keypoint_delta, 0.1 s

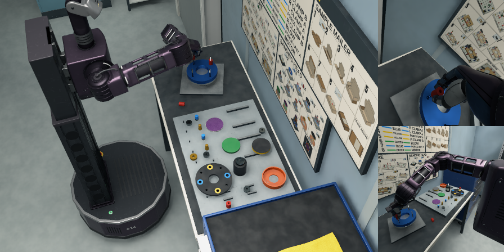R -78 1455 1572, 0 100 3, 96 0 29, 12, tips 13 25 105, 21 49 106, 6 51 105, -9 34 50, -18 34 46. Base. Camera 1577, -5 78 62, 100 7 0

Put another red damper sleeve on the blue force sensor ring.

R500512500511500504488501497t501506499i499496499m500498499r500500499l500500500 B500500500
